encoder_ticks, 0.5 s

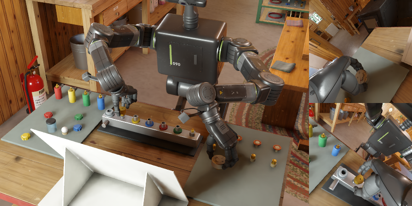R joints 120 13 -112 57 140 -115 -137, 508 -116 89, 0 -1 -100, -100 -2 0, 44, tips 15 17 124, 24 77 125, 6 76 125, -10 41 66, -21 39 60. L joints 102 32 -78 73 50 -112 97, 639 293 81, 0 -1 -100, -38 -93 0, 41, tips 15 -18 124, 24 -74 125, 6 -74 125, -10 -41 58, -21 -40 53. Torso joints 180. Base. Camera 1540 442 896, -77 -32 -56, -38 92 0
3411,2194,771,2697,3642,737,495,44,15,17,124,24,77,125,6,76,125,-10,41,66,-21,39,60,3210,2411,1166,2876,2617,775,3150,41,15,-18,124,24,-74,125,6,-74,125,-10,-41,58,-21,-40,53,180,0,0,2048

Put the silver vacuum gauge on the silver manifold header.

3412,2194,771,2697,3642,736,495,44,15,17,124,24,76,125,6,75,125,-10,40,66,-21,39,60,3445,2326,847,2943,3027,722,3578,26,16,-39,119,23,-64,123,6,-63,122,-11,-42,56,-21,-41,52,179,0,0,2048
